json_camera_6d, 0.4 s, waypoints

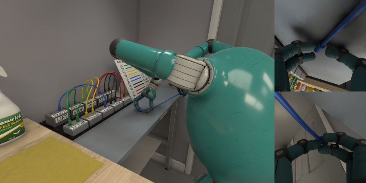R 322 22 1085, 29 79 54, -16 -52 84, 0, tips 0 -8 128, 12 12 131, -12 3 128. L 17 113 905, -46 89 5, 79 44 -43, 16, tips 0 17 129, 12 -16 131, -12 -16 131. Base. Camera 1262, 3 -94 -33
{"right": {"position": [0.322, 0.022, 1.085], "rotation": [-0.945, 0.328, 0.020, -0.162, -0.518, 0.840], "gripper": 0.000, "thumb": [0.000, -0.008, 0.128], "index": [0.012, 0.012, 0.131], "middle": [-0.012, 0.003, 0.128]}, "left": {"position": [0.017, 0.113, 0.905], "rotation": [0.399, 0.161, 0.903, 0.792, 0.436, -0.428], "gripper": 0.016, "thumb": [0.000, 0.017, 0.129], "index": [0.012, -0.016, 0.131], "middle": [-0.012, -0.016, 0.131]}, "base": [0.000, 0.000, 0.000]}

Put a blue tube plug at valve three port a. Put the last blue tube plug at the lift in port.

{"right": {"position": [0.322, 0.022, 1.085], "rotation": [-0.945, 0.327, 0.020, -0.162, -0.518, 0.840], "gripper": 0.000, "thumb": [0.000, 0.001, 0.122], "index": [0.012, -0.005, 0.117], "middle": [-0.012, 0.011, 0.134]}, "left": {"position": [0.020, 0.114, 0.908], "rotation": [0.399, 0.161, 0.903, 0.792, 0.436, -0.428], "gripper": 0.016, "thumb": [0.000, 0.017, 0.130], "index": [0.012, -0.016, 0.130], "middle": [-0.012, -0.016, 0.131]}, "base": [0.000, 0.000, 0.000]}
